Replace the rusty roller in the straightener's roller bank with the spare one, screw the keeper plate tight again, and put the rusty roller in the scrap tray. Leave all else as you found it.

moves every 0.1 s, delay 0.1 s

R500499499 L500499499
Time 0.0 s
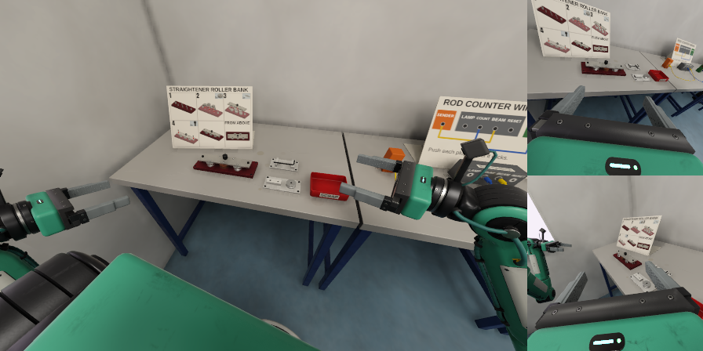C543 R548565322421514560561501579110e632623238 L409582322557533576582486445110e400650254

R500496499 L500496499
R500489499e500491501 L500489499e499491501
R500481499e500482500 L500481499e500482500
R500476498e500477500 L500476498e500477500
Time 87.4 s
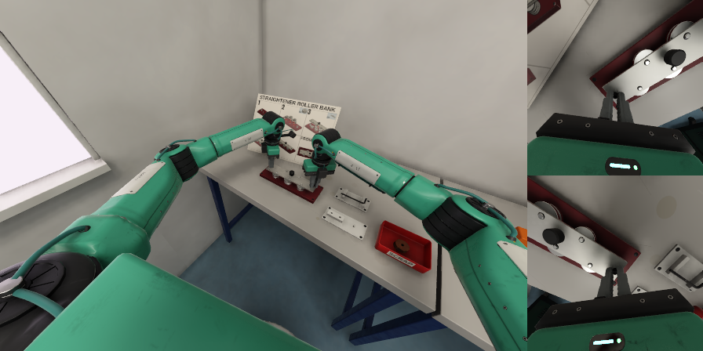C543 R553634376500600499597499477008e602580297 L510634408500600500479500402009e435583352

R501499501501559500500 L501500498499559501500
R501499501501559500500 L501500498499559501500
R502499501501559500500 L501500497500559501500
R502499501501559500500 L501500497499559500500
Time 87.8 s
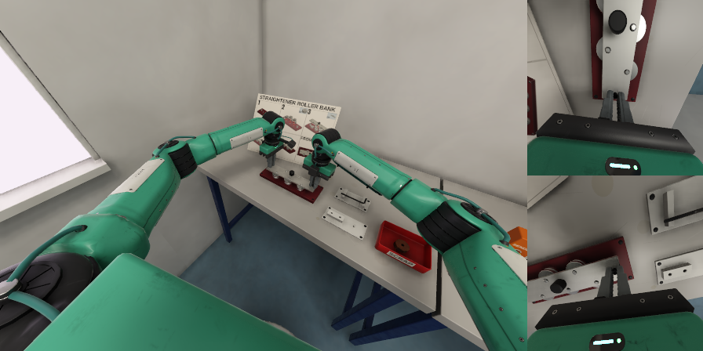C543 R553634376500600499554499416008e601584296 L510634408500600501417501444009e434580352

R502498500500559500500 L500500497499559501500
R502498500500557500500 L500500497499557501500e504501500
R502498500500548499500 L500500497499547501500
R502498500500536499500 L500500497499535501500
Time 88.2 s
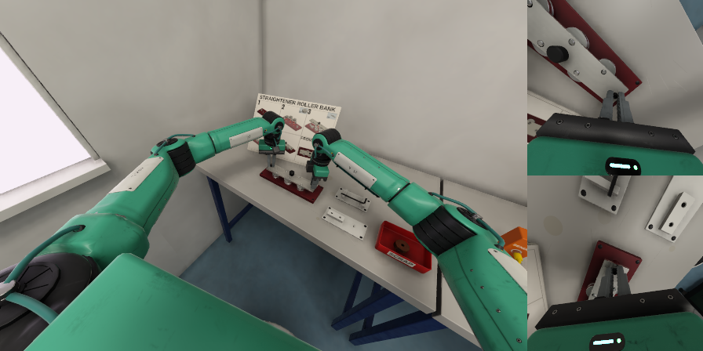C543 R553634376500600499471499404008e600587295 L510634408501600500404500527009e434579352

R502498500501520500500 L500500497500520501500
hold
hold
hold
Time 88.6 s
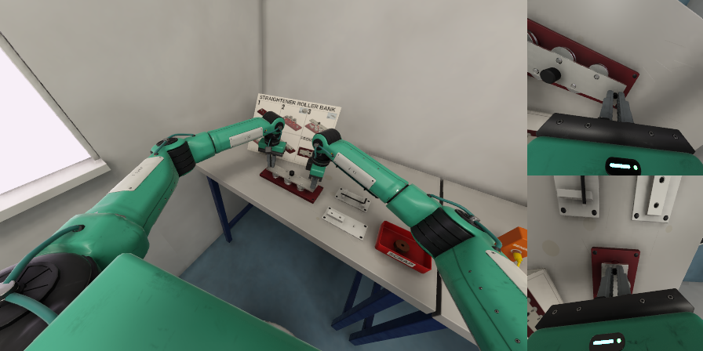C543 R553634376499600499460499408008e599588295 L510634408500600501408500538009e434579352

R501499498500500500500 L500499498500500500500
hold
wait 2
R501499498500500500500 L500499498500500500500
hold
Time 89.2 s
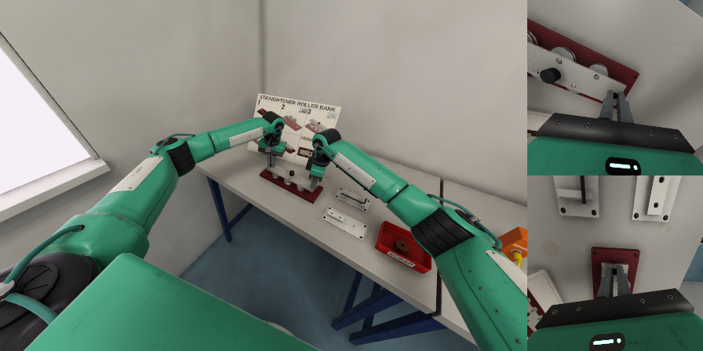C543 R553634376499600499459499409008e599588295 L510634408500600501408500539009e434579352

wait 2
R501499499500488499510 L500499498499488500510
R502498499501475499508 L500500497499475500507
R502498499501460499500 L500499497500460500500
R501499499500448500500 L500499498500448500500
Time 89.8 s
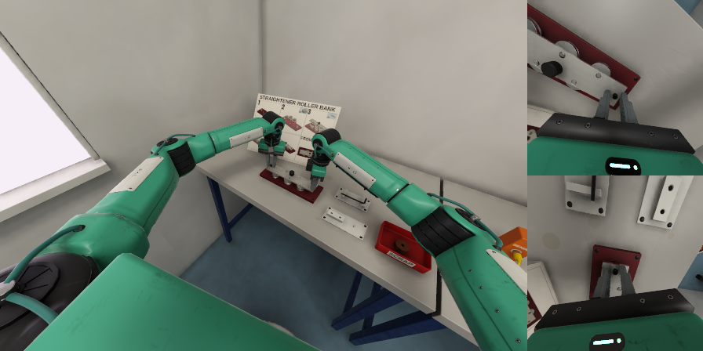C543 R553634376500600500483500401016e600586295 L510634408500600500401500515016e434580352

R500499499500443500500 L500499499500443500500
R500499499500442500500 L500499499500442500500
R500498499501441500500 L501498499501441500500
R501498499501441500500 L501498498501441500500
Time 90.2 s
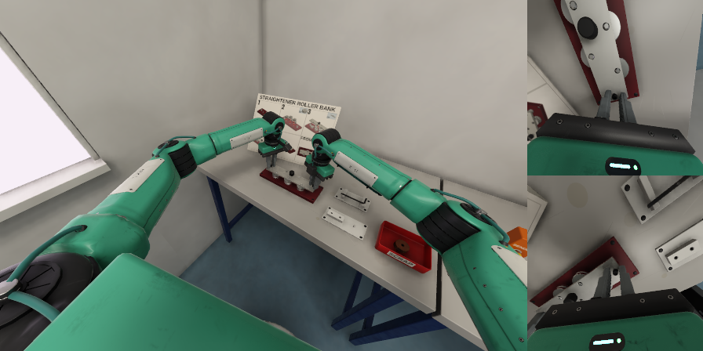C543 R553634376500600499563499422016e601582296 L510634408500600500423499436016e435581352

R501499498500441500500 L501498498501441499500
R500499498500442500500 L500499499501442499500
R500499499501442500500 L500499499500442500500e506510497
R501499499501441500500 L501498499500441500500
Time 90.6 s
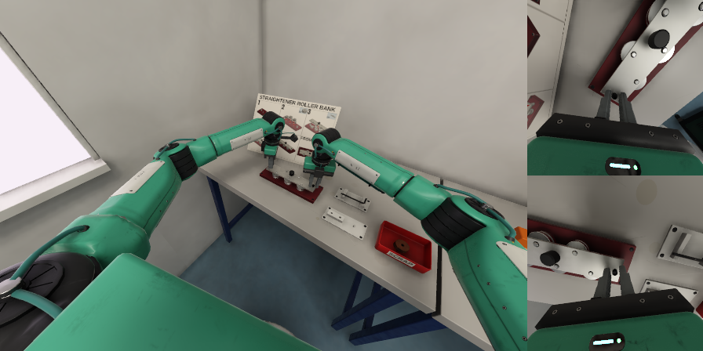C543 R553634376500600500600500509016e602579296 L510634408500600500511500401016e435584351

R501499498500441500500 L501499498500441499500
R500499498500441500500 L500499498501441500500
R500498499500442500500 L499499499501442500500
R500499499500442500500 L500498499501442500500
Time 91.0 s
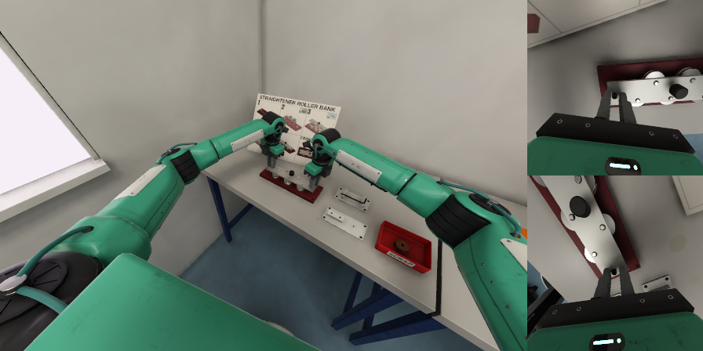C543 R553634376500600500566500576016e603577297 L510634408500600500577500436016e436587350

R500499499501441500500e498500501 L500499498500441500500
R500499498501441500500 L501499498500441499500
R500499498500442500500 L501499499501442499500
R500499499500442500500 L501498499501442500500e509511497
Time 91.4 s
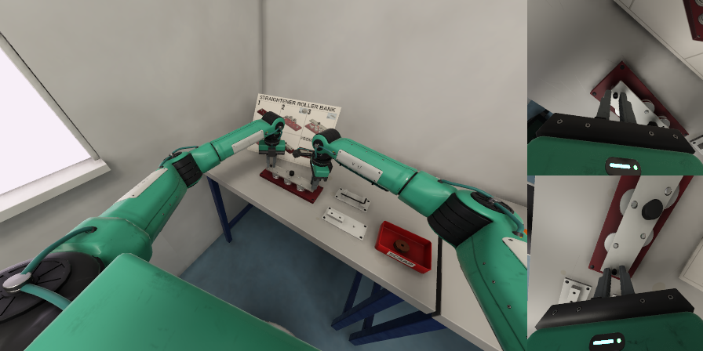C543 R553634376500600501485500599016e603576297 L510634408501600500598499518016e437591349

R500498499500441500500 L501498499500441500500
R501499498500441500500 L501499498500441500500
R501499498500442500500 L500499498500442500500
R500499499500443500500 L500498499501444500500
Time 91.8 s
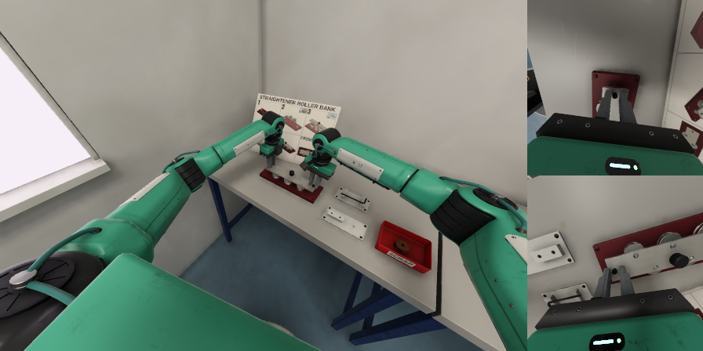C543 R553634376500600500414500552016e603574297 L510634408500600500550500587016e439595348

R500498499501452500500 L500499499501452500500
R500499498501464500500 L500499498500464500500
R501499498500480500500 L501498499500480499500
L501498499
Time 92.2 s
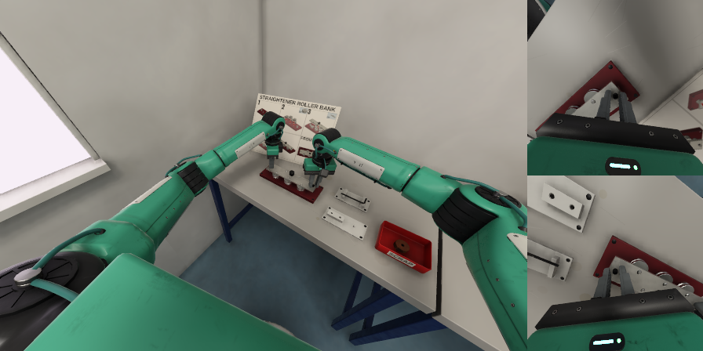C543 R553634376500600500401500489016e603573297 L510634408500600500487500599016e441597347

R500499499
hold
R500499499500502500484 L500499499500502500485
R500499499500511500500 L500499499500511501500
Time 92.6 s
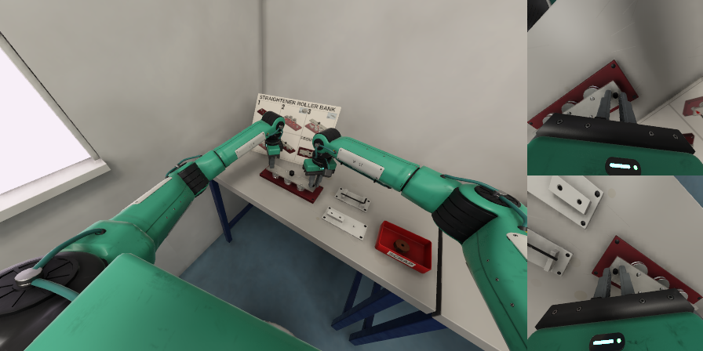C543 R553634376500600500401500489013e603573297 L510634408500600500487500599016e441597347

R501499499500523500500 L500499498500523501500
R501499499500539500500 L500499498500539500500
R501499499500552500500 L500499498500552500500
R501499499500557500500 L500499498500557501500
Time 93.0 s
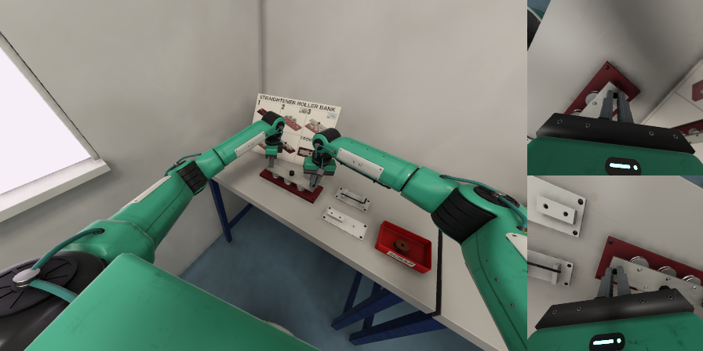C543 R553634376500600500405500532009e603573297 L510634408501600500530500595009e439594348

R501499499500558500500 L500499498500558501500e501493503
R500499499500559500500 L500499498500559501500
R500499499500559500500e497509499 L500499499500559501500
R500499499500558500500 L500499499500558501500
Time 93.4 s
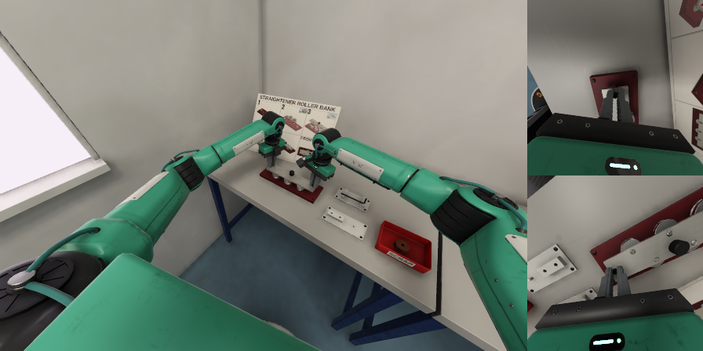C543 R553634376500600500463500593008e603575297 L510634408500600500592500539009e437591349

R500499499500558500500 L500499499500558501500
R500499500500559500500 L500500499500559501500
R500499500500559500500 L501500499500559501500
R500499500501559500500 L501500499500559501500
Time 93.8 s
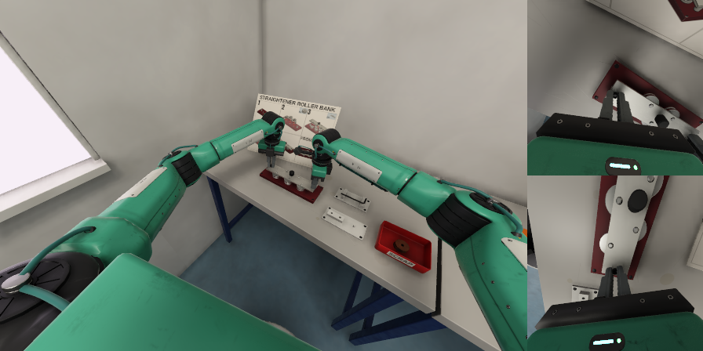C543 R553634376500600499557500582008e602578297 L510634408500600500583500445009e436587351

R500499500501559501500 L501500499499558500500
R500499500501558501500 L501500498499558500500
R501499500500559500500 L501500498500559500500
R501499501500559500500 L501500498500559500500e502498501
